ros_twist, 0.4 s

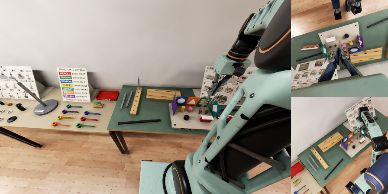R 396 -186 272, 0 1 -100, 0 100 1, 3. Base. Camera 0 140 618, 70 4 -72, 6 -100 0

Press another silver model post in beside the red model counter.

twist: {linear: {x: -0.104, y: -0.223, z: -0.099}, angular: {x: 0.00, y: 0.02, z: 0.00}}
gripper: {position: 0.000}
cmd_vel: {linear: {x: 0.000, y: 0.000}, angular: {z: 0.000}}
